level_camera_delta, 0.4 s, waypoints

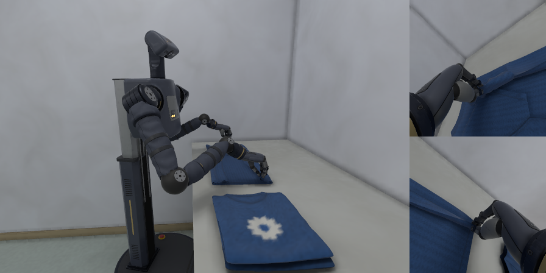R 257 402 930, 34 94 1, 94 -34 3, 0, tips 18 39 125, 22 52 126, 8 49 126, -13 47 121, -27 49 110. L 155 359 1405, 32 94 9, -90 34 -26, 0, tips 15 -41 124, 22 -54 126, 5 -50 125, -12 -47 121, -27 -49 110. Base. Camera 447, 0 23 97, 100 2 0

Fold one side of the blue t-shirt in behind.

R500501500500500499500t503538479i497476488m497489493r500500500l500500500 L499502500500500500500t505463479i497525488m500510494r500500500l500500500 B500500500
